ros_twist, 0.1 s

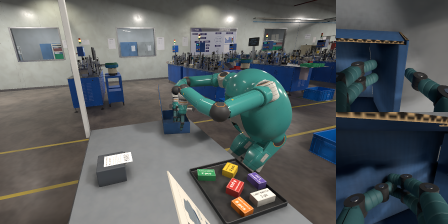R 520 -79 817, 13 39 -91, 7 92 40, 0, tips 0 -1 142, 12 1 143, -12 2 145. L 514 54 847, 10 0 -100, 12 99 1, 42, tips 0 28 145, 12 -31 146, -12 -29 146. Base. Camera 752 1057 1304, -15 -93 -33, -99 17 -3

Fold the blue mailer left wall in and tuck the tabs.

right_twist: {linear: {x: 0.000, y: 0.000, z: 0.000}, angular: {x: 0.00, y: 0.00, z: 0.00}}
right_gripper: {position: 0.000}
right_thumb: {thumb_x: 0.000, thumb_y: 0.000, thumb_z: 0.000}
right_index: {index_x: 0.000, index_y: 0.000, index_z: 0.000}
right_middle: {middle_x: 0.000, middle_y: 0.000, middle_z: 0.000}
left_twist: {linear: {x: -0.002, y: 0.024, z: -0.025}, angular: {x: -0.13, y: -0.01, z: 0.01}}
left_gripper: {position: 0.035}
left_thumb: {thumb_x: 0.000, thumb_y: 0.000, thumb_z: 0.000}
left_index: {index_x: 0.000, index_y: 0.009, index_z: -0.001}
left_middle: {middle_x: 0.000, middle_y: 0.000, middle_z: 0.000}
cmd_vel: {linear: {x: 0.000, y: 0.000}, angular: {z: 0.00}}
